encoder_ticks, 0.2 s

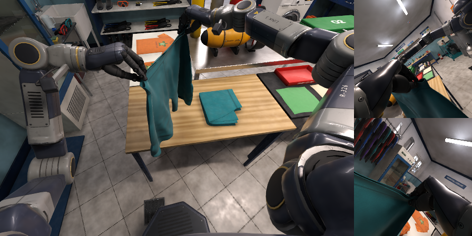R joints 41 101 -100 53 -7 37 107, 713 -186 1336, 45 46 -77, 53 55 64, 0, tips 14 41 125, 22 52 126, 4 52 126, -12 47 122, -27 49 109. L joints 19 55 -24 89 98 -88 -39, 452 -3 1338, 0 -64 -77, 0 77 -64, 0, tips 14 -40 125, 22 -52 126, 3 -50 126, -12 -47 122, -28 -49 109. Torso joints 748. Base. Camera 92 -31 1602, 59 -12 -80, -22 -98 -1
2514,3202,911,2653,1968,2466,3266,0,14,41,125,22,52,126,4,52,126,-12,47,122,-27,49,109,2268,2676,1780,3063,3165,1047,1603,0,14,-40,125,22,-52,126,3,-50,126,-12,-47,122,-28,-49,109,748,0,0,2048

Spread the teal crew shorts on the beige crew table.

2515,3203,911,2654,1968,2465,3266,0,19,75,108,19,30,116,5,41,121,-13,47,122,-27,49,109,2269,2676,1781,3064,3166,1046,1604,0,19,-75,108,19,-32,117,5,-41,121,-12,-47,122,-27,-49,109,749,0,0,2048
